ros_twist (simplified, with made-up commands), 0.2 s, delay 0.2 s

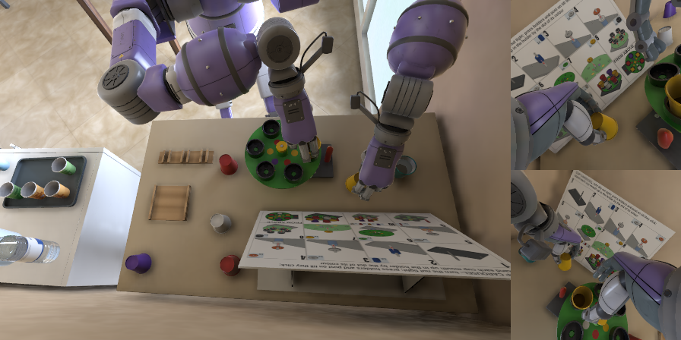R 503 119 170, -14 15 -98, 98 -8 -16, 65, tips 15 7 124, 24 86 125, 6 87 125, -10 40 66. L 604 226 80, -5 -2 -100, -89 45 4, 33, tips 15 -21 125, 24 -69 125, 7 -69 125, -10 -40 64. Camera 782 16 721, -39 -4 -92, 20 97 -13

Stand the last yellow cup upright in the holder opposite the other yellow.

right_twist: {linear: {x: 0.012, y: -0.048, z: 0.048}, angular: {x: 0.89, y: 0.40, z: -0.45}}
right_gripper: {position: 0.065}
right_thumb: {thumb_x: 0.000, thumb_y: 0.000, thumb_z: 0.000}
right_index: {index_x: 0.000, index_y: 0.000, index_z: 0.000}
right_middle: {middle_x: 0.000, middle_y: 0.000, middle_z: 0.000}
right_ring: {ring_x: 0.000, ring_y: 0.000, ring_z: 0.000}
left_twist: {linear: {x: -0.041, y: -0.052, z: 0.114}, angular: {x: -0.35, y: 0.71, z: 0.67}}
left_gripper: {position: 0.017}
left_thumb: {thumb_x: 0.000, thumb_y: 0.000, thumb_z: 0.000}
left_index: {index_x: 0.000, index_y: 0.000, index_z: 0.000}
left_middle: {middle_x: 0.000, middle_y: 0.000, middle_z: 0.000}
left_ring: {ring_x: 0.000, ring_y: 0.000, ring_z: 0.000}
